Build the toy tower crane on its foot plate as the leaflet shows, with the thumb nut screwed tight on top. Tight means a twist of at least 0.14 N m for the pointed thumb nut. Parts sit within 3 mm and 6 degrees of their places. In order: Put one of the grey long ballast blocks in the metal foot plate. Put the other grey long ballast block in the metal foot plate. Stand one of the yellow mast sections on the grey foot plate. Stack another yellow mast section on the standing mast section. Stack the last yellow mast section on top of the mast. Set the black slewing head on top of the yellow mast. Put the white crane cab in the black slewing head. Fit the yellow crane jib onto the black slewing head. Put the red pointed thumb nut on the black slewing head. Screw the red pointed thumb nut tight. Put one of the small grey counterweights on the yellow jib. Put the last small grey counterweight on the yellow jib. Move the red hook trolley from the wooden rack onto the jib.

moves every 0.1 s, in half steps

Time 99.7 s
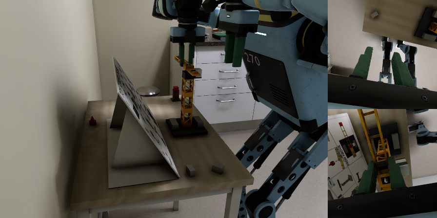C524 R521558470500600500598500520021e501511545 L544541410500600500480500598035e573509342

R500510500
R500510500
R500510500
hold
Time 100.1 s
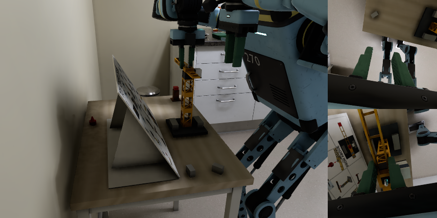C524 R521560470500600500598500520021e501513545 L544541410500600500480500598035e573509342

hold
R500502500500500500512
R500500500
hold
R500494500
R500474500503506501500
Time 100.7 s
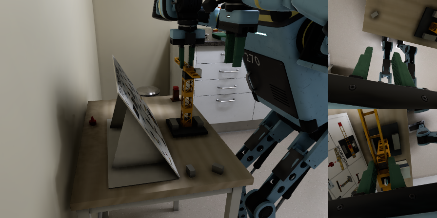C524 R521559470500600500598500520021e501512545 L544541410500600500480500598035e573509342

R495452504504516501527
R470448516506538500500
R443458531510562499500e510468524
R423478542514574498500e509478528
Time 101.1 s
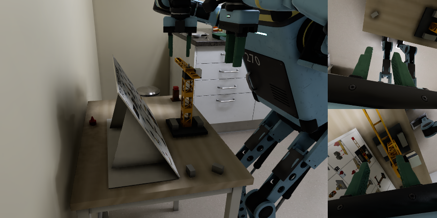C524 R512549475501600506599500485048e502506547 L544541410500600500480500598035e573509342

R416494545514574498500e507490527
R416502545513574496500e504500526
R415502543513574494500e509480522
R416506545511576490500e508484518
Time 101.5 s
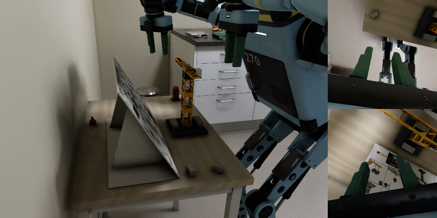C524 R494549484511599513576500435048e504504552 L544541410500600500480500598035e573509342

R417506542510574491500e504496513
R420516543509574489500
R423524542506574487500
R427536541504574488500
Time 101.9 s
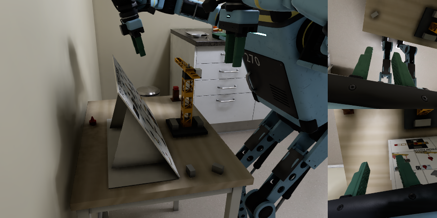C524 R477553494527596507529499404048e504505555 L544541410500600500480500598035e573509342

R431546540504574486500
R437556538501574485500e495534510
R444564533500574487500e499532515
R451570531496574489500
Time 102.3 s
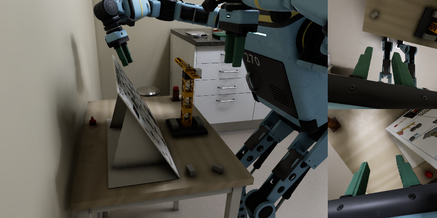C524 R465564501536593493480500402048e503513557 L544541410500600500480500598035e573509342

R454578528494574487500
R454582521492574488500
R453580509491574490500
R450578489491574490500
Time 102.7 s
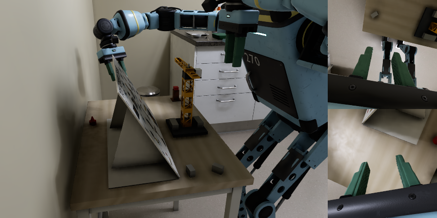C524 R454583505532588464426500433048e503524562 L544541410500600500480500598035e573509342

R447570467489574491500
R446556440487574494500
R447538421486574496500
R452520406485574501500e499512492
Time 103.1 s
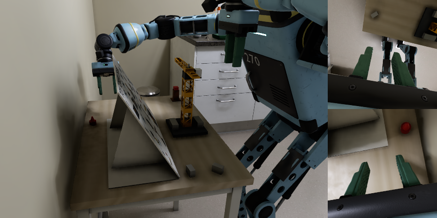C524 R442594492510583445402501482048e503534560 L544541410500600500480500598035e573509342

R457508402484574503500e498498494
R461508406484574503500e496494487
R463516413484570503500e491486473
R474528439487556504500
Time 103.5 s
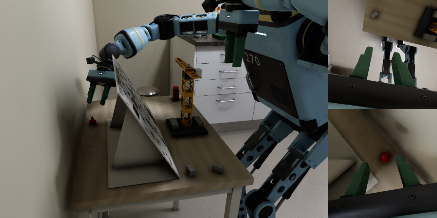C524 R434598473478576439406500535048e502533556 L544541410500600500480500598035e573509342

R486540471491542505500
R497528491495522504500
hold
R500500500
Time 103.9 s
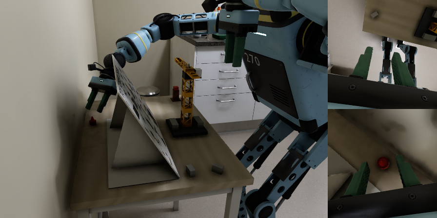C524 R433603472468574441412500548048e501532554 L544541410500600500480500598035e573509342

hold
R499502498
R498514494
R496530489500502500500
R497540484
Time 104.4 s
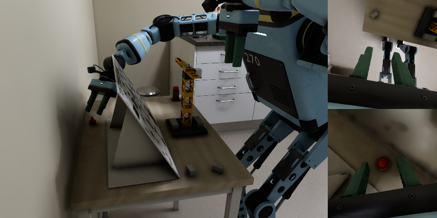C524 R432606470468574441412500548048e501534552 L544541410500600500480500598035e573509342

R494542483502500499490
R496538487
R497528491
R498516494
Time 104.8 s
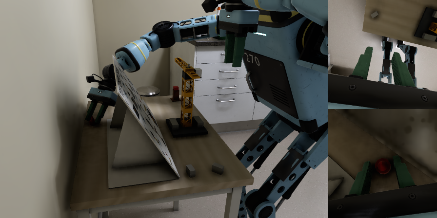C524 R432614467468575442412500548038e501541547 L544541410500600500480500598035e573509342

hold
hold
R500500500500500500462
hold
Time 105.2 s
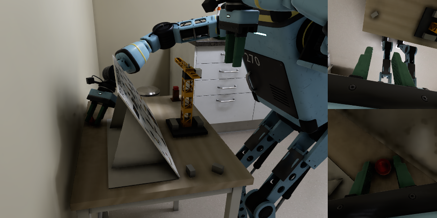C524 R431614467468575442412500548038e501541546 L544541410500600500480500598035e573509342

hold
hold
hold
hold
R501474502
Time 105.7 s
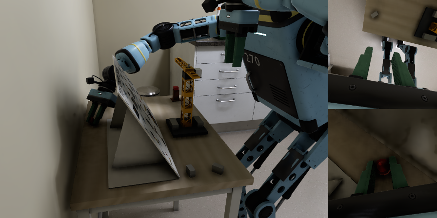C524 R432614467468575442412500548025e501541546 L544541410500600500480500598035e573509342

R501446508
R500434540e501446548
R507440573500500500500e510448575
R524442587e523446596
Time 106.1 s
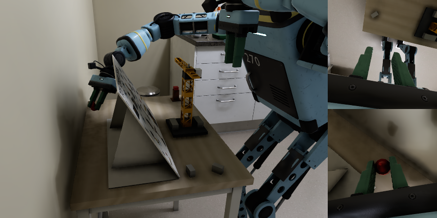C524 R433601478467574442413499549025e502531556 L544541410500600500480500598035e573509342

R547444579e529444594
R566442567500494500500
R577440555500488500500
R586440545500470500500
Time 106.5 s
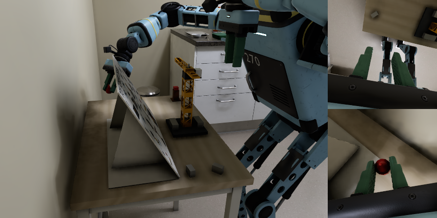C524 R447588491470574440410499543025e510520577 L544541410500600500480500598035e573509342

R593440539501454497500
R597440531501446497500e543502562
R601438519499444498500e536494545
R604436504500442500500e527488531
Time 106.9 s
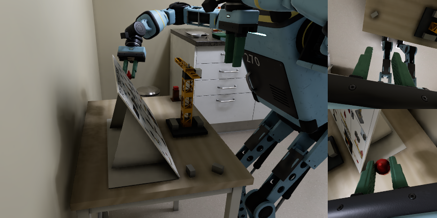C524 R468575497495574433400499506025e520520590 L544541410500600500480500598035e573509342

R602436490500442500500
R599440474499444498500
R596442460499444498500
R593446444502442499500
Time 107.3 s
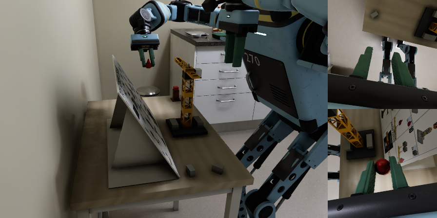C524 R487564492519574436404499471025e520517591 L544541410500600500480500598035e573509342

R588450435502442499500
R583452433499444498500e459472432
R581452433499446498500
R579452432500446500500
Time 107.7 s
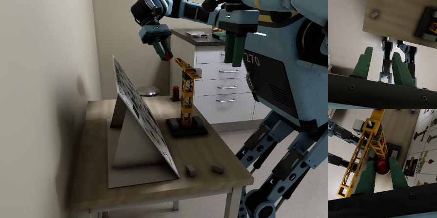C524 R507552477546575452428500431025e511511577 L544541410500600500480500598035e573509342

R579454432500444500500
R579458432499446498500
R574468438499448498500e474480401
R548502461500460500500
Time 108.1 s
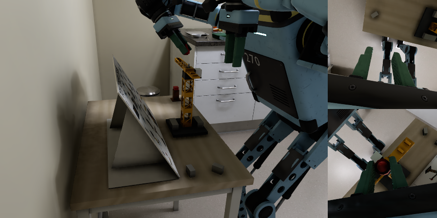C524 R523544463561575474461500408025e504507556 L544541410500600500480500598035e573509342

R522534484500474500500
R506532498499488498500
hold
hold
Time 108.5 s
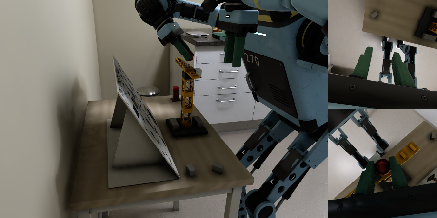C524 R524549462564574479468500405025e502509550 L544541410500600500480500598035e573509342

R500500500
hold
R498504501
R498506501
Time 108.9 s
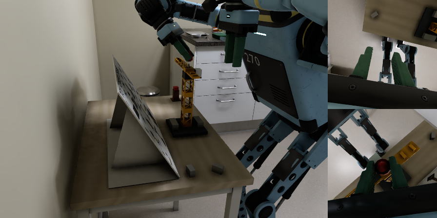C524 R524549462563574479468500405025e502510550 L544541410500600500480500598035e573509342

R500508500
R500510500
R500510500
R500510500
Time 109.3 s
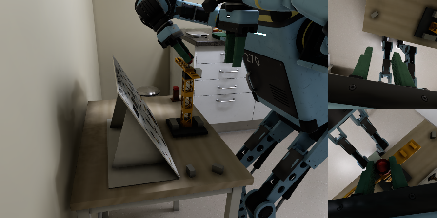C524 R524551462564574479468500405025e502511550 L544541410500600500480500598035e573509342

R500510500
R500512500
R500512500
R500510500
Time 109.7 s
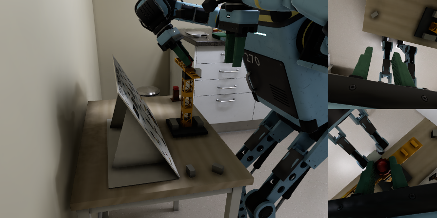C524 R524554462564574479468500405025e502512550 L544541410500600500480500598035e573509342

R500508500
R500500500
hold
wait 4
R500500500500500500511
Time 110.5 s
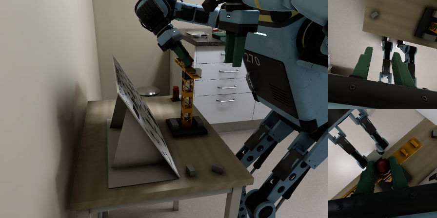C524 R524554462564574479468500405025e502512550 L544541410500600500480500598035e573509342

hold
hold
hold
R500500500501496502500
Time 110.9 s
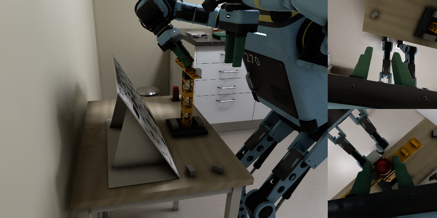C524 R524554462564574479468500405036e502512550 L544541410500600500480500598035e573509342

R501502502501466515500
R501502502502428531500
R499504503500408538500e502464409
R496504501496402539500
